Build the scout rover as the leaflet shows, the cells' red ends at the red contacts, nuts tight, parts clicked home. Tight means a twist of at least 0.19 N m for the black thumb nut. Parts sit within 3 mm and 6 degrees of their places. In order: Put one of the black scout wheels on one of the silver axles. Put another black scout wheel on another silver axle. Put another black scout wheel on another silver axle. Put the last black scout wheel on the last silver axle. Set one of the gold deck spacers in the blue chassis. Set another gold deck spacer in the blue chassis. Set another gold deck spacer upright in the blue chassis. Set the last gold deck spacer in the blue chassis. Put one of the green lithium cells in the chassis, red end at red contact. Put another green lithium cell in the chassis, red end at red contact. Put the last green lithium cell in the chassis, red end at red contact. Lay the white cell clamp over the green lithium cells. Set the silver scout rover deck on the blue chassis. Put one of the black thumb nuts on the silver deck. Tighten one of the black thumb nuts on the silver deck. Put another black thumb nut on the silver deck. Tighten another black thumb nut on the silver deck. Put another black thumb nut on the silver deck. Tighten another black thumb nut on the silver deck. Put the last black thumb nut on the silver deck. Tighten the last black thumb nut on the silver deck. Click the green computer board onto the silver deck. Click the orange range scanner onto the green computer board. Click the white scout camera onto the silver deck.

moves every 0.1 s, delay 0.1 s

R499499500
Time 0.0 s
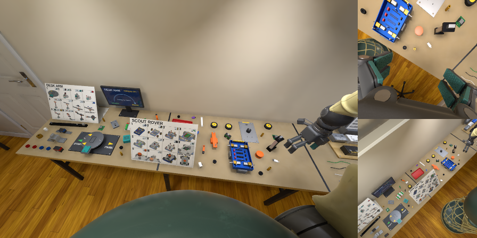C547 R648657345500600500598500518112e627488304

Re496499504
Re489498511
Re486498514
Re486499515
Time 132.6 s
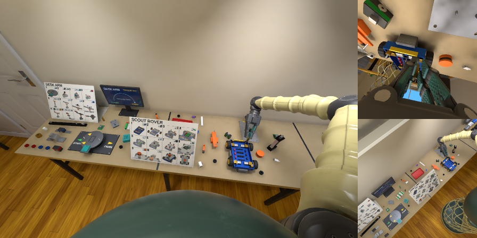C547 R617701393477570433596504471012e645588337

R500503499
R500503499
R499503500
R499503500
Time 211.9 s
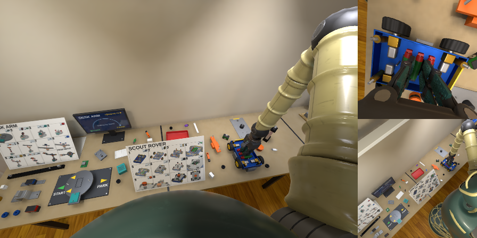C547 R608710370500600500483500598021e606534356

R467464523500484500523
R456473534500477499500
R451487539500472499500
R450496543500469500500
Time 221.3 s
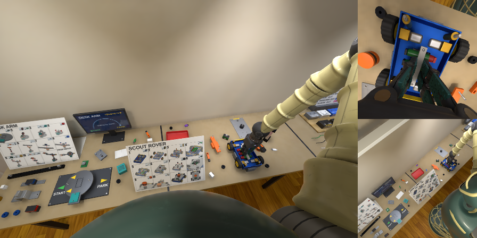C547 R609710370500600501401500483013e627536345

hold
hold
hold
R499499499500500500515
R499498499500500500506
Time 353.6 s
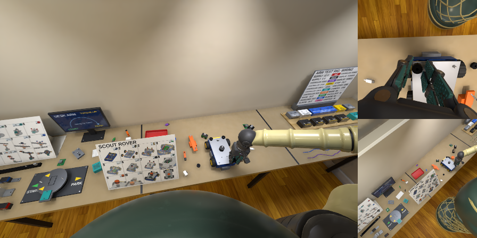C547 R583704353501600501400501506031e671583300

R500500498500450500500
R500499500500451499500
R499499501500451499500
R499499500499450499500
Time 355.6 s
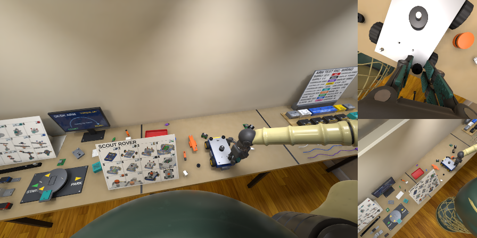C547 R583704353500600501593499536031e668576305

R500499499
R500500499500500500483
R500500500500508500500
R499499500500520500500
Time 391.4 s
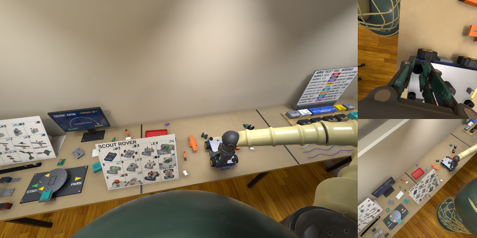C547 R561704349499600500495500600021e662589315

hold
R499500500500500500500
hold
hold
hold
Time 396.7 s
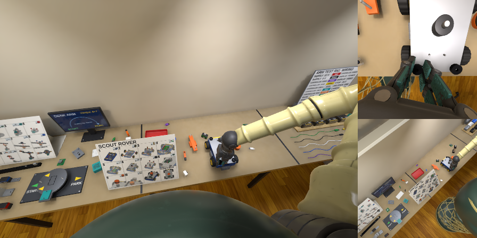C547 R561704349499600501597501477021e646562335

R499500499499554501500
R499500499499554501500e514520485
R499500500499554501500
R499500500499554501500
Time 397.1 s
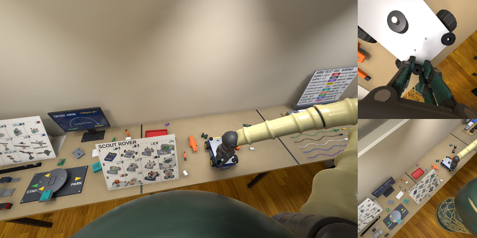C547 R561704349499600501549501413021e653571328

R499500500499553501500
R499500500499552501500e509514489
R498500500499552501500
R499500500499552501500
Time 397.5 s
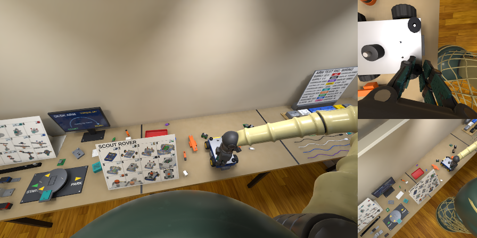C547 R561704349499600501471500404021e657577324

R499500500499552501500
R499500500499551501500e505510492
R499500500499551501500
R499499501499552501500
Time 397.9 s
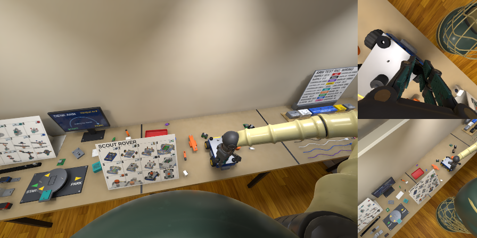C547 R561704349499600501412499453021e659580321

R499499501499552501500e505509492
R499500501499551501500
R500500500500551501500
R500500501500552501500
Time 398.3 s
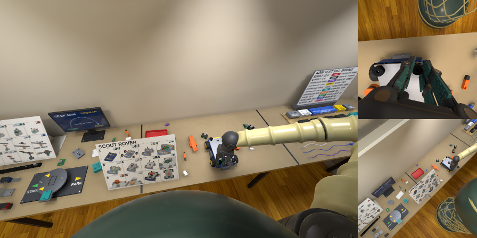C547 R561705349499600500404499529021e660585318

R500500501499552501500
R500500500499552501500
R500500500500544500500e504507494
R500500500500523500500
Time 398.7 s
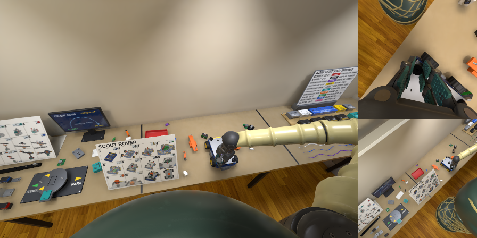C547 R561705349498600501452499588021e661587316

R500500500500507500500
hold
hold
R500500500500488500515
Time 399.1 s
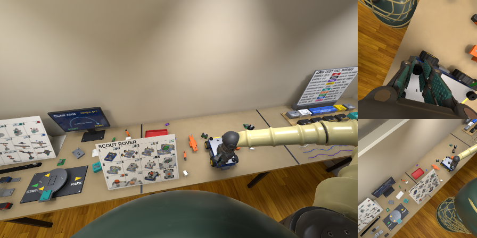C547 R561704349498600501464499593021e662588315

R500500500500475500510
R499500500501462500500
R499499500501452499500
R499499499501448499500e497495505
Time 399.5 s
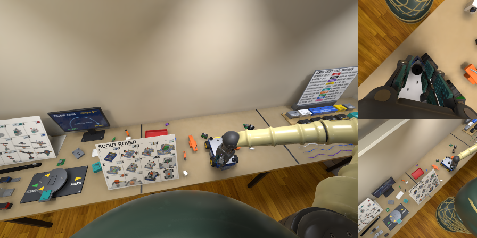C547 R561704349498600501427498569031e661587316

R499499499501448500500
R500500500501448500500
R500499501501447500500
R499500500501447499500e497492506
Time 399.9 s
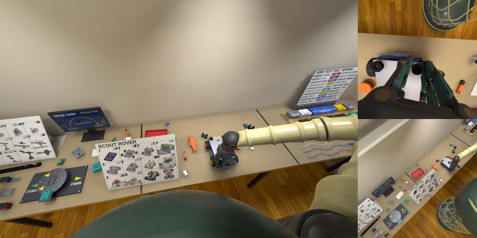C547 R561704349498600501400498496031e660584318

R499500500501448499500
R500500500501448499500
R500499500501448500500e495492506
R499499500500448500500
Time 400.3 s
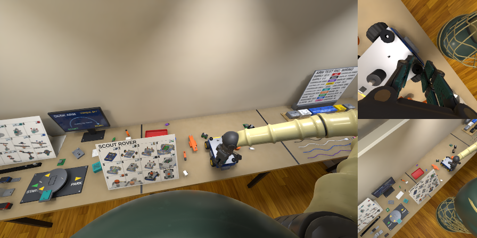C547 R561704349498600501433500426031e658580321

R499499500500448499500e496491507
R499499500501447499500
R500500499501447500500
R500499500501448500500
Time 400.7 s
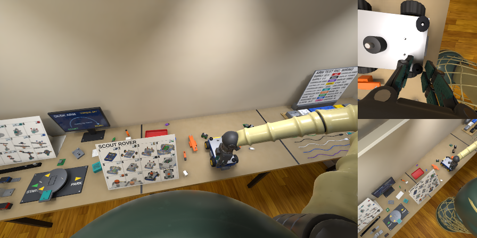C547 R561704349498600501507501400031e656576324

R499499500501448499500e492487510
R499500500501448499500
R499500500501447499500
R499499500501445499500e487481514
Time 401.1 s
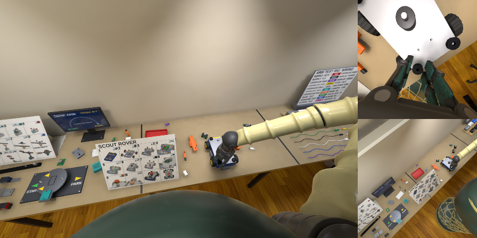C547 R561704349498600501576502435031e653570329

R499499500500445499500
R500500500500445500500
R500500500501445500500e478474518
R499499500501445499500e474474520
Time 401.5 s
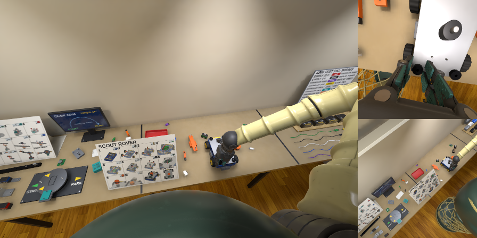C547 R561704349498600500599502514031e645561336

R499499500501445499500
R500499500501452499500e467474521
R500499500500473499500
hold
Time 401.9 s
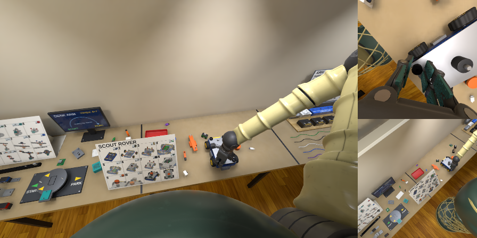C547 R561704349498600501564500577031e633549344

hold
hold
R499500500500512500483e512509493
R498500500500525500500
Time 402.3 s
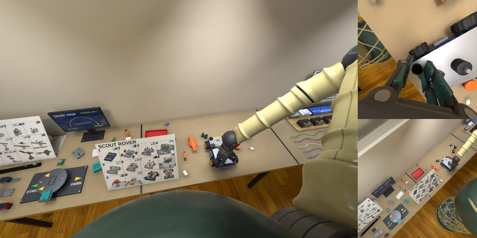C547 R561704349499600500564501577031e630547346

R499500499499539501500e526523483
R499500500499550501500
R499500500499555501500e530530477
R499500500499556501500
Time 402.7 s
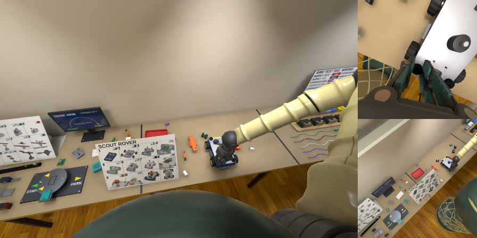C547 R561704349499600500597501524021e640556339

R499500500499556501490e523525480
R499500500499556501500
R498500500499555501500
R498500500499553501500e513519486
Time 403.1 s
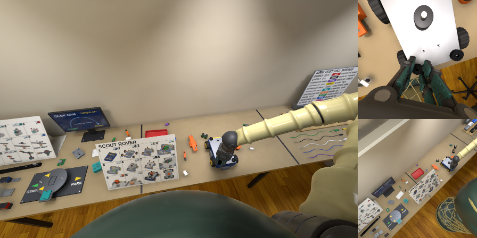C547 R561704349498600500582501442021e650567331

R498500500500552501500
R499500500499553500500
R499500500499553501500e509514489
R499500500499553501500
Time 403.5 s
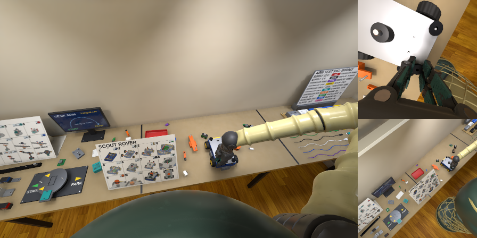C547 R561705349499600501515501401021e655574326

R499500500499553501500
R499500500499553501500e506511491
R499500500499553501500
R499500500499553501500
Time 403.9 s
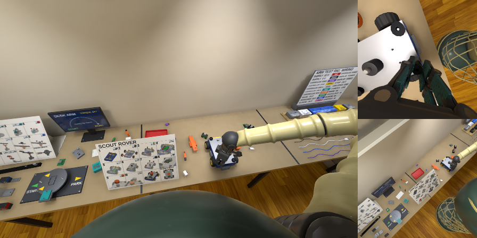C547 R561704349499600501439500421021e658579322

R499500500499553501500
R499500500499551501500e505510492
R499500500499550501500
R500500500499551501500
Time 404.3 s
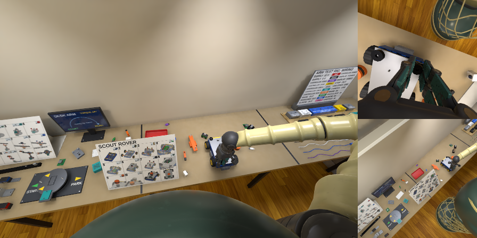C547 R561705349499600501401499487021e659584320

R499500500499551501500
R499500500500550501500
R499500500500550501500e504508493
R499500500499551501500
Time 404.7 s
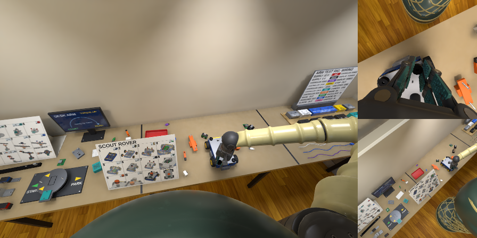C547 R561705349499600501420499560021e661586318

R499500500499550501500
R499500500500535501500
R499500500500515500500
hold
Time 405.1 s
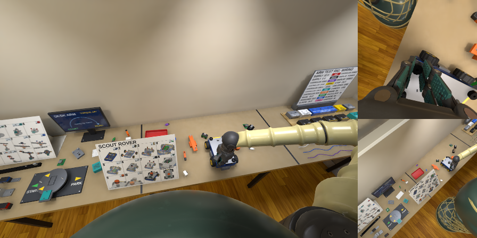C547 R561705349499600501468499595021e662589316

hold
R500500500500488500514
R500500500500475500510
R500500500501462500500e499498501
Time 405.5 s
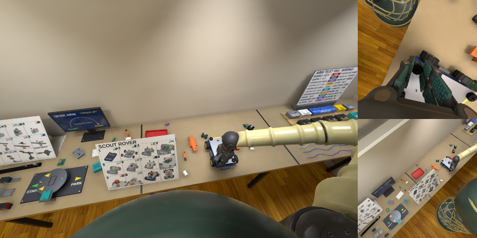C547 R561705349499600500457499590031e662588316

R500499500501452500500
R500499499501448500500
R499499499501448500500
R499500500501448499500e497495505
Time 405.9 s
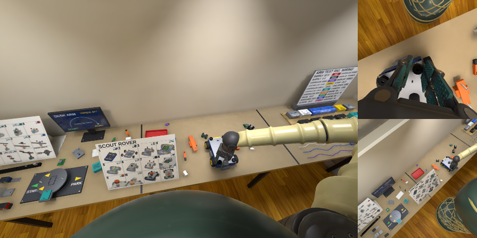C547 R561705349498600501408498540031e661586317

R499500500501448499500
R499500499500447500500
R499499500500448500500
R500500500501448499500e497494505
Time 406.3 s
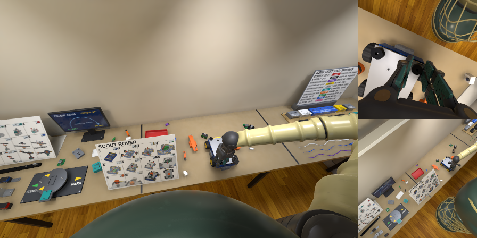C547 R561705349498600500407498462031e660583319

R500500500501447499500
R500499500501447500500
R499499501501448500500
R499500500501448500500e494490507
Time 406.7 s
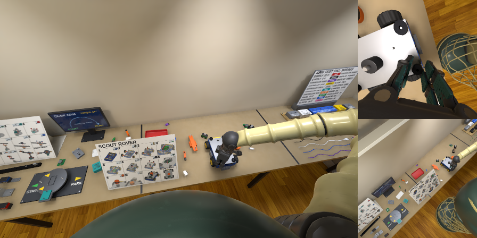C547 R561705349498600501462500407031e658579322

R499500500501448499500
R500500499501448499500e493488509
R499499500501448499500
R499499500500448499500e492488510
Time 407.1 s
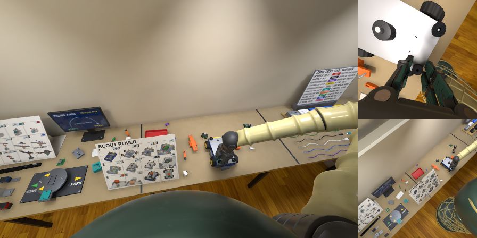C547 R561704349498600501539502408031e655573326

R499499500500447500500
R500501499501447500500
R500500500501447499500
R500499500501446499500e483478516
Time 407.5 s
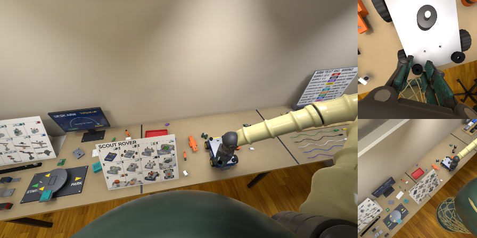C547 R561705349498600501594502465031e651568331

R499499500501445499500
R499499500501445499500e477475519
R500499500501445499500
R500500500500451499500e470474521
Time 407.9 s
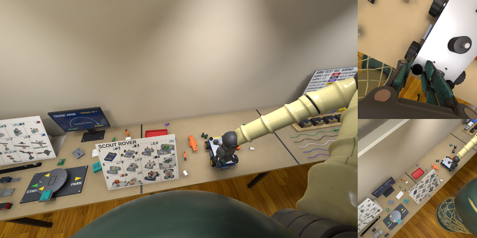C547 R561704349498600501589501546031e642557338

R499499500500471499500
R499499499500490500500
R501500499
R501500500
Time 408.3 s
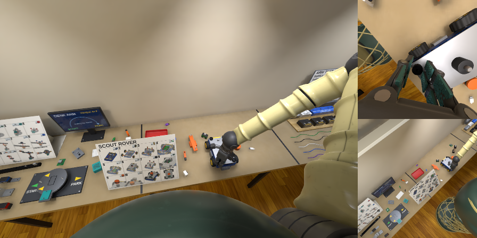C547 R561704349498600501566501575031e634550344

R499500500500503500484
R499499500500513500500
R499500499499526500500e517515489
R499500500499540500500
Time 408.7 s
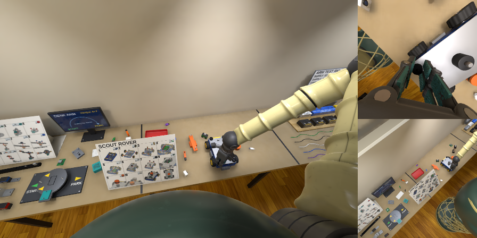C547 R562704349498600500576501565021e636551343

R499500500499550500500e526527481
R499500500499555501491
R500500500500556501500e524526479
R500500500500555501500
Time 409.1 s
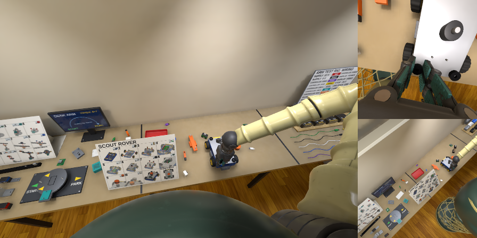C547 R561705349499600500600501495021e645562335

R499500500499555501500e517522483
R499500500499554501500
R499500500499553501500
R499500500499552501500
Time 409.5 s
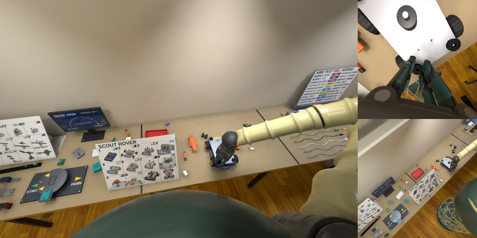C547 R561705349499600501564501423021e652571329

R500500500499553501500e511515487
R500500500499553501500
R500500500499553501500
R499500500499552501500e506511491
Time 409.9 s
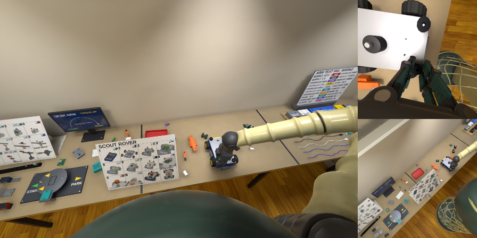C547 R561705349498600501489500401021e656577324

R499500500499552500500
R499500500499553501500
R499500500499553501500e504510493
R499500500499553501500
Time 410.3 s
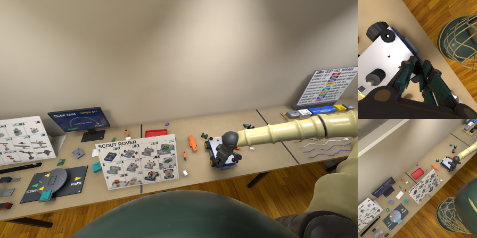C547 R561705349499600501421500439021e659581321

R499500500499552501500
R499500500499552501500
R499500500499553501500e504509493
R499500500499553501500
